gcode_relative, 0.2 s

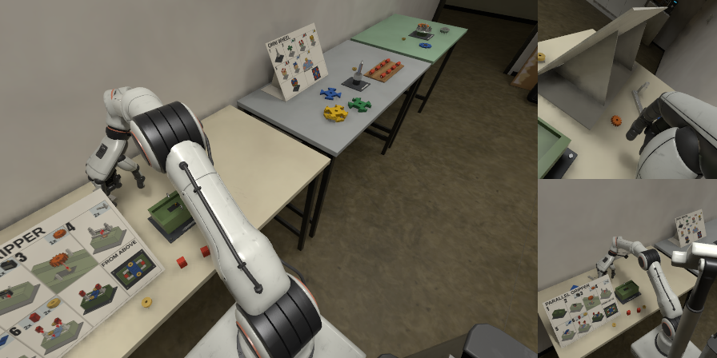R 700 15 96, -4 -3 -100, -5 100 -3, 51, tips 22 18 176, 21 118 178, 9 62 106, -14 57 94, -30 55 84. Base. Camera -4 97 756, 45 -50 -74, -74 -67 0

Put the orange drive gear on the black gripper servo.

G91 G1 X-4.9 Y46.6 Z-11.7 A1.8 B-0.6 C2.9 S37.6
M100 (thumb) 0.0 6.2 -11.3
M100 (index) 0.0 -7.9 -11.7
